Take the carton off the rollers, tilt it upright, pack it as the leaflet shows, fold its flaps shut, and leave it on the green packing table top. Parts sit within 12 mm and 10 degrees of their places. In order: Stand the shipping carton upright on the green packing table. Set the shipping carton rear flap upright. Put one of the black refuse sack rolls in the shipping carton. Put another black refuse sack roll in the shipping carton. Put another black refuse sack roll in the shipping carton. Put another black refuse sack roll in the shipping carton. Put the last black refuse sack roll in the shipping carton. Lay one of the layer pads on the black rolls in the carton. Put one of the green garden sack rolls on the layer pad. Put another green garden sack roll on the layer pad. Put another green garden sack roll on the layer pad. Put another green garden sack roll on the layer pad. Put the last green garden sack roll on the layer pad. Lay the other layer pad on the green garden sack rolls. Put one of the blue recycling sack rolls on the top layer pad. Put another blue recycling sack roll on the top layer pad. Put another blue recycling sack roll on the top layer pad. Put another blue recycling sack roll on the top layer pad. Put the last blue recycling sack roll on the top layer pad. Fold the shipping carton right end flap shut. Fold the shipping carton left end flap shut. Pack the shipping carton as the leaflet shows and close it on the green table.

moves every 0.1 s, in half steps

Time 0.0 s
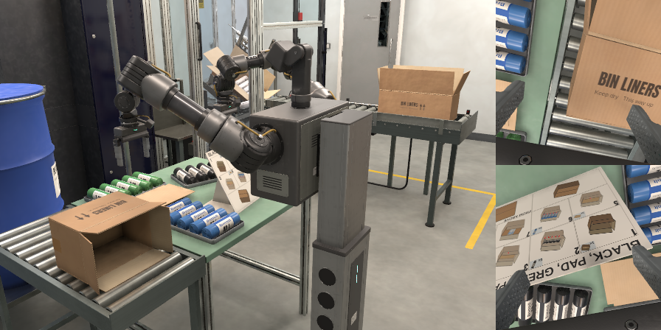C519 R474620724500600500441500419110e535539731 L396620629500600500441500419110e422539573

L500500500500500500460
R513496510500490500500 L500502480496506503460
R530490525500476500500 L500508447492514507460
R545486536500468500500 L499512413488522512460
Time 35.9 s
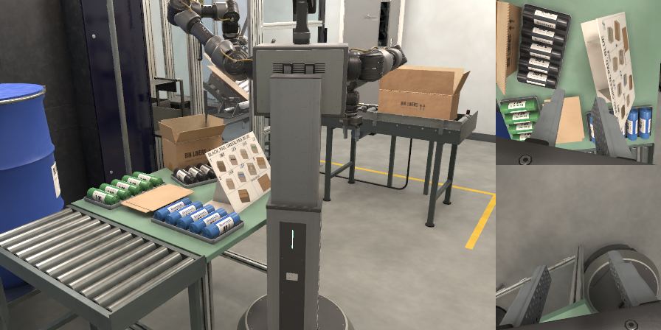C519 R631652800508599506563500422062e666547767 L480564790500600500554500416030e427492758

hold
hold
hold
B499500506
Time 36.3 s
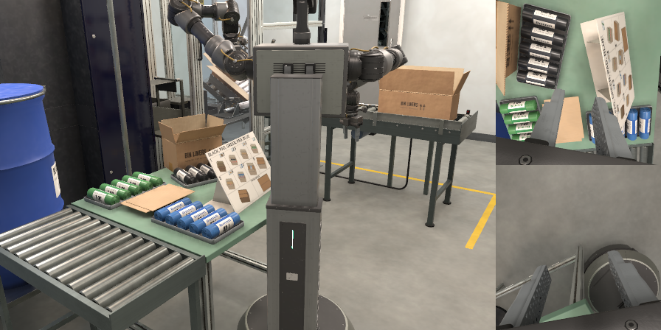C519 R631652800508599506563500422062e666547767 L480564790500600500554500416030e427492758

B499500517
B498500531
R496498500 B496500543
L495500497 B495500553
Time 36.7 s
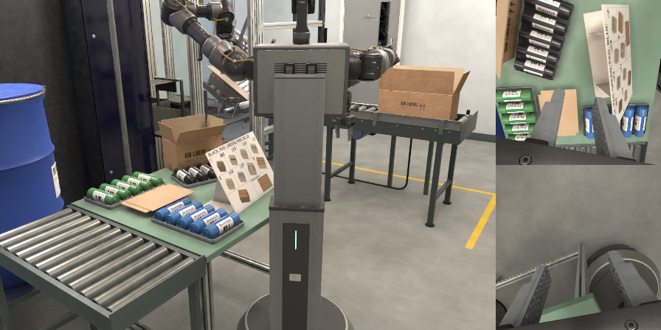C519 R620653806507599507570500428062e659547774 L470564782500600500562500421030e422492748

R494498499 B494500563
L495500496500498500500 B494500570
B493500577
B493499580
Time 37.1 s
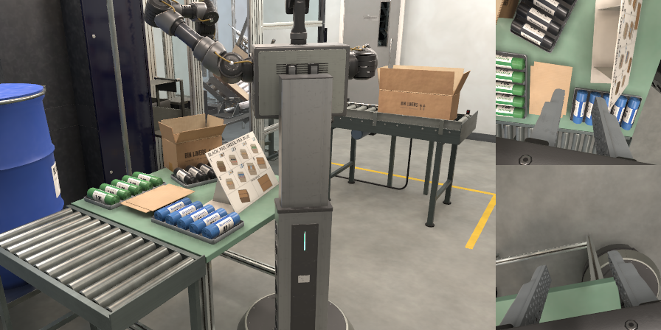C519 R593652815506599508583500444062e638547791 L451564761500600500577500436030e411492719

R500500500500498500500 L501498498 B492499582
B492499583
B493500580
B493500577
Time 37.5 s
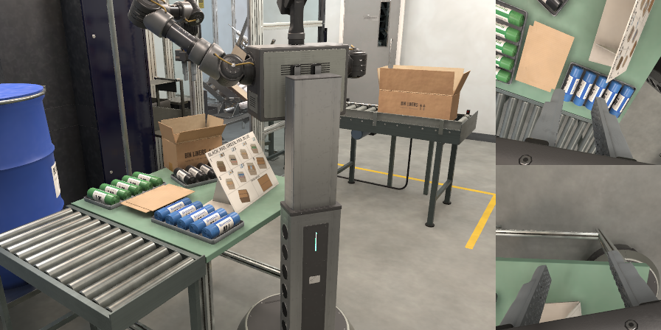C519 R560652818504599510594500465062e611547806 L435564733500600500590500456030e406492683

L502500501 B493500570
B494500562
B495500552
B496500542
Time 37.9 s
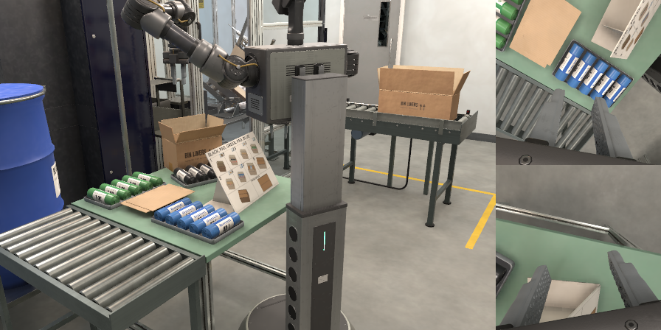C519 R539652816502599510598500480062e587547812 L428564712500600500595500470030e408492654

R504500502 L503500504 B497500530
B499500517
R505500503500502500500 L502500505500502500500 B500500507
B503500510
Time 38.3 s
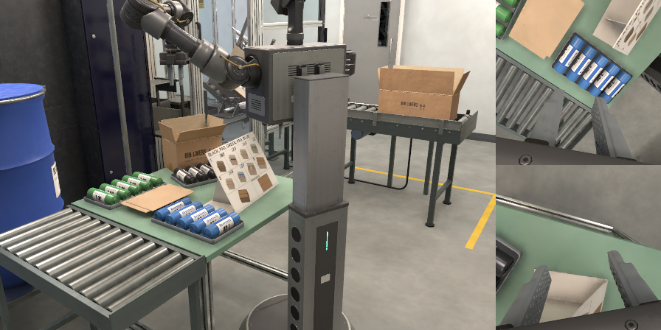C519 R531652814502599510599500486062e579547814 L427564704500600500597500476030e410492645

B507500521
R496500498 B512500535
L495502497 B515501547
R492500498 L493502497 B518501558
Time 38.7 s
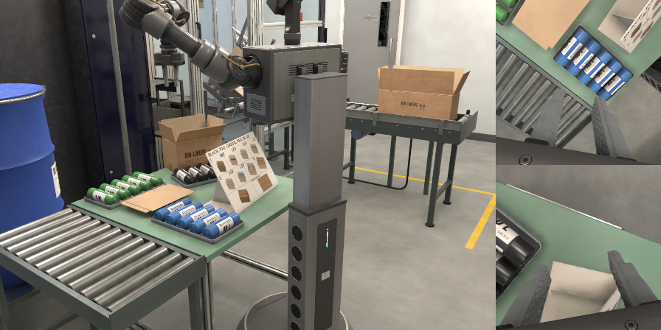C519 R513652816500599510600500496062e564547819 L422564695500600500599500486030e410492636

B521501567
R498500499 L499500497500498500500 B523502572
R500500500500498500500 B525502579
L501500498 B525502580
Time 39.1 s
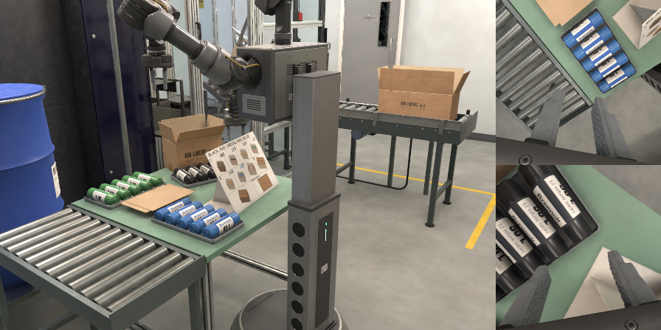C519 R478652812498599510598500518062e528547826 L414564675500600500600500508030e416492615

L499500497 B526502580
B525502579
B524502575
B522502570
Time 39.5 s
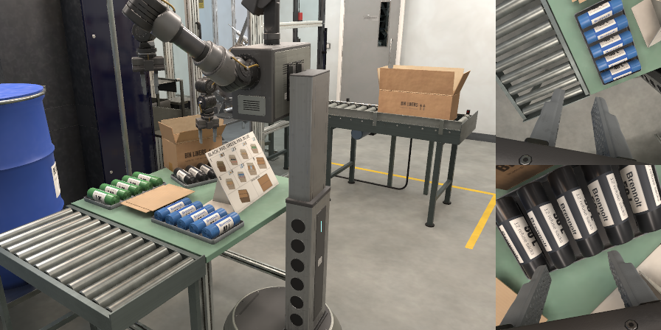C519 R446653802496599510593500537062e488547825 L411564655500600500596500528030e426492594

B519501561
B516501550
R504500502 L504498502 B512501539
L503498504 B508501527
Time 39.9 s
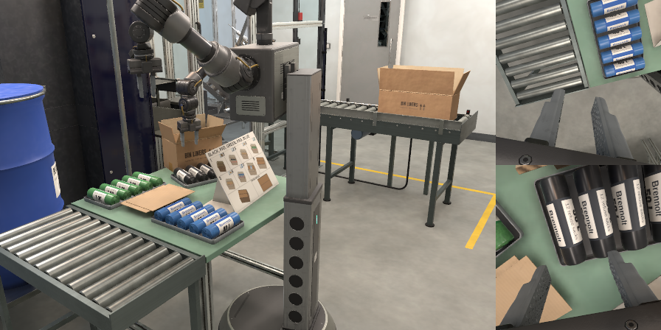C519 R423653790495599509586500551062e462547819 L411564638500600500591500543030e435492582

R505500503 B504500514
L503498504500502500500
R505500504500502500500
hold
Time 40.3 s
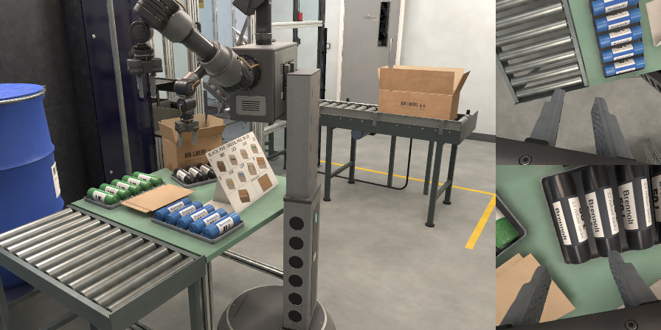C519 R422653789495599509585500552062e459547818 L412564638500600500590500543030e437492581

hold
hold
R500502500 L498502499
R500510500e500510500 L500510500e500510500
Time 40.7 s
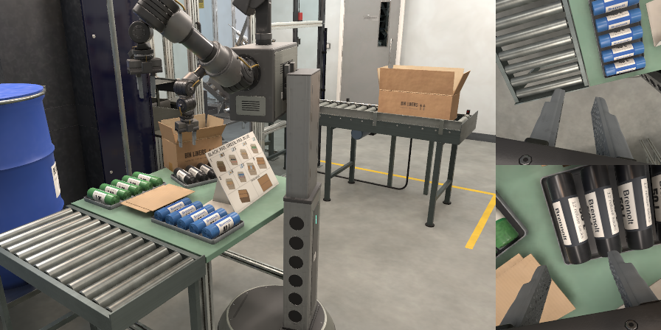C519 R421653789495599509585500552062e459547818 L412564637500600500590500543030e437492581

R502524501e500524500 L502524501e500526500
R502540501e500540500 L502540501e500542500
R500552500e500552500 L500552500e498550499
R498558499e499556497 L498558499e496552498
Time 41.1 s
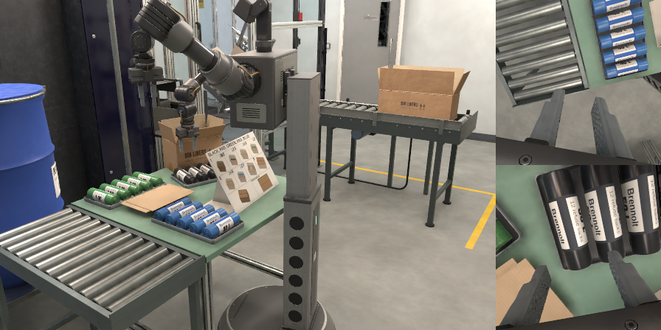C519 R422662789495599509585500552062e459555818 L412573637500600500590500543030e436499580

R498552499e499550497 L500552500e496548498
R500544500e500544500 L500544500e498544499
R500540500e500540500 L502540501e500542500
R502540501e500542500 L502540501e502542501
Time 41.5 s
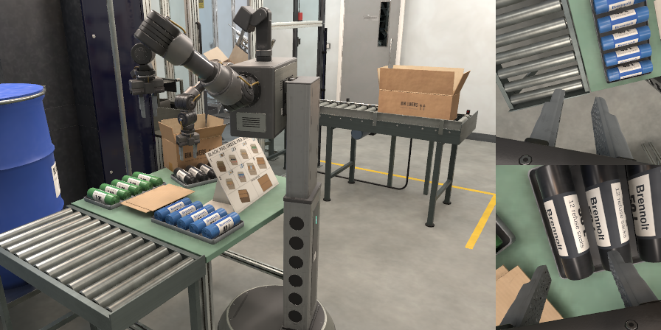C519 R422671789495599509585500552062e458564818 L412582637500600500590500543030e436508580

R500542500e500544500 L502544501e502544501
R500544500e500546500 L500546500e500546500
R500540500e500540500 L500540500e502542501
R500526500e502530501 L500526500e506534501
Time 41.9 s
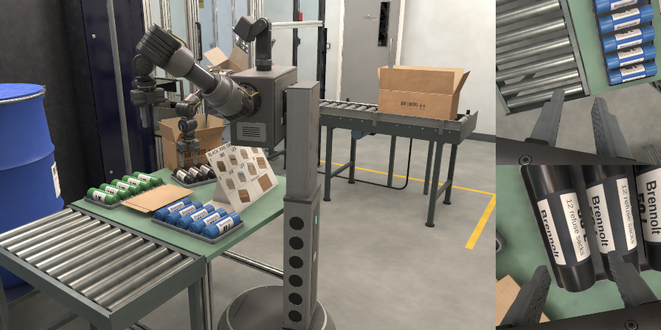C519 R421680789495599509585500552062e458573818 L412591637500600500590500543030e436517580

hold
hold
R502500501
hold
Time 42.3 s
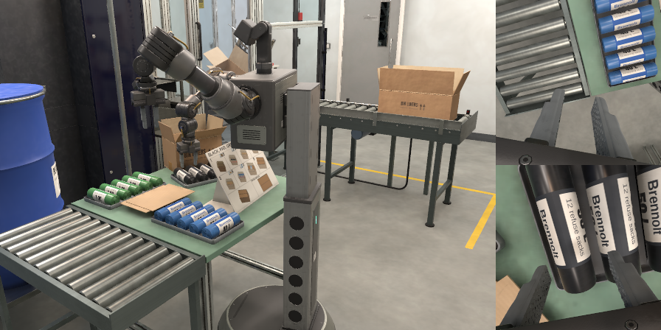C519 R422680789495599509585500552062e459575818 L412591637500600500590500543030e437519581

hold
R491526491500498500500
R480550486500496500500
R474560499
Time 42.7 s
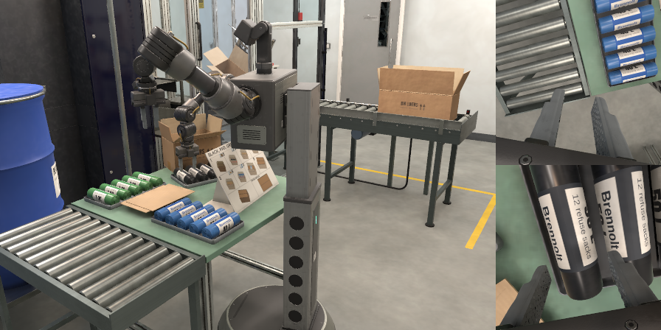C519 R419686787495599509584499554062e457579816 L412591637500600500590500543030e437519581

R473550520
R478544529
R484540525499500502500
R493534515e506534501
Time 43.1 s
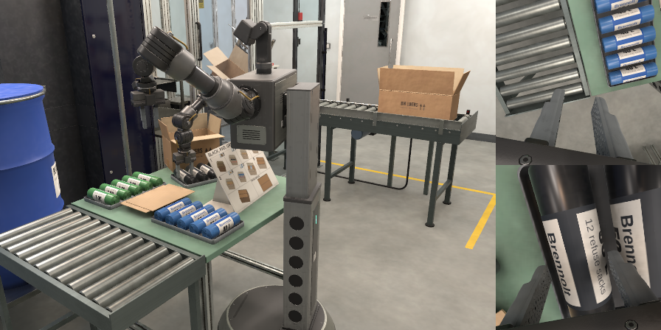C519 R415695792495599509584500554062e456586814 L412591637500600500590500543030e437519581

R497526505e509532504
R502516501
hold
hold
